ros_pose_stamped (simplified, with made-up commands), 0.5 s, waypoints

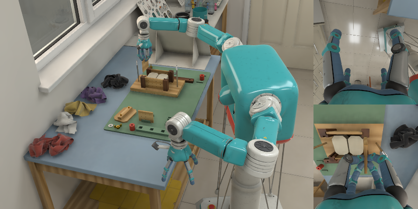R 496 -548 193, 3 7 -100, 38 -92 -5, 9, tips 0 -11 122, 11 0 122, 0 11 123, -11 0 122. L 384 397 217, 0 0 -100, 51 -86 0, 126, tips 0 73 123, 73 0 123, 0 -73 123, -73 0 123. Base. Camera 460 1419 1224, -1 -82 -57, -100 5 -6
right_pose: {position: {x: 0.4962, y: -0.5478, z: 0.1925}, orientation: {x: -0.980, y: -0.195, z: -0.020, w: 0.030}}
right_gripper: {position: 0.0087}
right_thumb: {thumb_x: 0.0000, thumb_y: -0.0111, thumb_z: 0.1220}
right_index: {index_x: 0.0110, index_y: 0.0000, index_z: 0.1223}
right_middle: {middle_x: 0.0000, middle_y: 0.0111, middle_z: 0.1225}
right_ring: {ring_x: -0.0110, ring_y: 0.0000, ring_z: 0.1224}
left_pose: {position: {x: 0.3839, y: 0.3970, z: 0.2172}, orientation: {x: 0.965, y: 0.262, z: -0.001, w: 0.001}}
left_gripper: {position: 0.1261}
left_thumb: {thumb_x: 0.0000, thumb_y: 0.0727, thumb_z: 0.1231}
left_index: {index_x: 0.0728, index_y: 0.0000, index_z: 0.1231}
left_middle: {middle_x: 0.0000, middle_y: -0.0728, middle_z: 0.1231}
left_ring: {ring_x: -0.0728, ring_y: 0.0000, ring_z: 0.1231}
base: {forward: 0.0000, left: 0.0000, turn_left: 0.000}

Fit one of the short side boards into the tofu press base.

right_pose: {position: {x: 0.4964, y: -0.5472, z: 0.1831}, orientation: {x: -0.980, y: -0.195, z: -0.019, w: 0.030}}
right_gripper: {position: 0.0000}
right_thumb: {thumb_x: 0.0000, thumb_y: 0.0017, thumb_z: 0.1143}
right_index: {index_x: -0.0080, index_y: -0.0010, index_z: 0.1103}
right_middle: {middle_x: -0.0020, middle_y: -0.0089, middle_z: 0.1095}
right_ring: {ring_x: 0.0099, ring_y: -0.0010, ring_z: 0.1085}
base: {forward: 0.0000, left: 0.0000, turn_left: -0.001}
